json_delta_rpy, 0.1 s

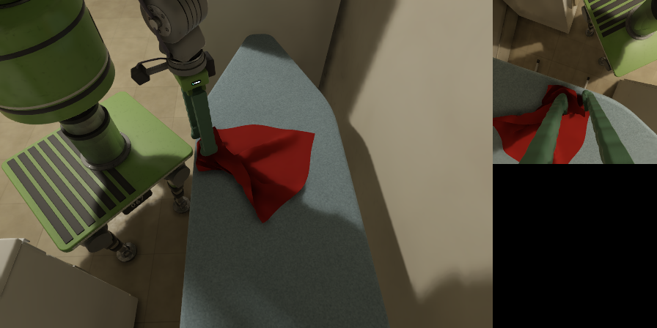R 178 -513 914, 0 0 -100, 31 95 0, 37. Camera -64 -894 1474, 39 38 -84, 69 -73 -1

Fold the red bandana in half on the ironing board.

{"arm": {"position": {"x": -0.6, "y": -1.4, "z": 13.0}, "rotation": {"roll": -0.1, "pitch": 0.0, "yaw": -1.0}, "grip": 0.39}}
